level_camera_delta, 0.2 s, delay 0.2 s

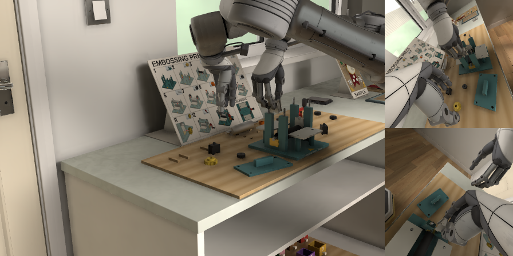R 224 353 1405, 18 97 18, -71 26 -66, 14, tips 16 35 134, 25 65 136, 7 66 135, -11 60 131. L 77 325 1273, 0 100 0, -27 0 -96, 62, tips 12 -12 134, 25 -90 136, 7 -90 135, -12 -90 131. Base. Camera 1281, -1 29 96, 100 3 0

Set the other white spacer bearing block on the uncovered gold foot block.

R500510499501500499486t500513497i499492497m500496498r500500500 L500500500500500500499t500500500i500500500m500500500r500500500 B500500500
